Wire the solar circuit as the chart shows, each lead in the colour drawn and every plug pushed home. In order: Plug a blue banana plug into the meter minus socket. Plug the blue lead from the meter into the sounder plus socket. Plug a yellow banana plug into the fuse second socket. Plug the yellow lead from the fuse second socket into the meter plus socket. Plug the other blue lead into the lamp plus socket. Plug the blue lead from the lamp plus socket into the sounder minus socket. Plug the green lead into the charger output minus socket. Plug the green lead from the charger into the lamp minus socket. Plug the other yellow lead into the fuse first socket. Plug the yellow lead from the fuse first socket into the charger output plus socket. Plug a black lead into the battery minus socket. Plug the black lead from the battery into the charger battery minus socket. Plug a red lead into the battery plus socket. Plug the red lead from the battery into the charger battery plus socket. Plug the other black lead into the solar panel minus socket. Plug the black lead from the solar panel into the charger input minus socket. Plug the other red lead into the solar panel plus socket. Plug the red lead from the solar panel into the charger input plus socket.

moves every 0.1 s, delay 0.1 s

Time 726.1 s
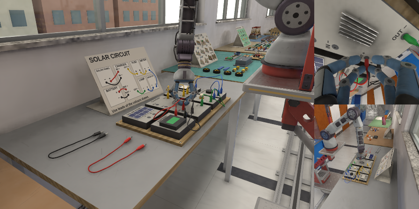C522 R531595489497593462600500492022t518480631i518518628m482510647r482490647e546443504

hold
R499502500
R499503500
R500504500
R500505500
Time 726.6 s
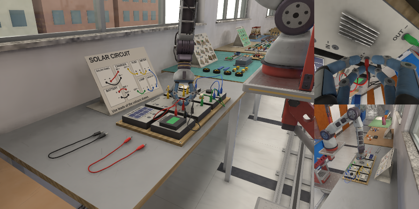C522 R530595489497593462600500492022t518480630i518518628m482510647r482490647e545444505

R500506501
R499506501501500500500
R500506500m500495498r500505498
R500506499m500492497r500508496
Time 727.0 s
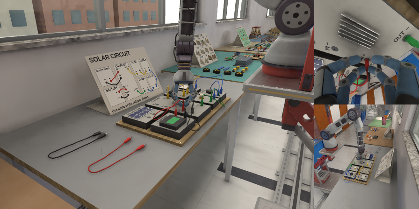C522 R530596489497593463600500492022t518480630i518518628m482510647r482490647e545445505

R500506500m500488496r500512495
R500506500m500487495r500515493
Rr500514494
hold
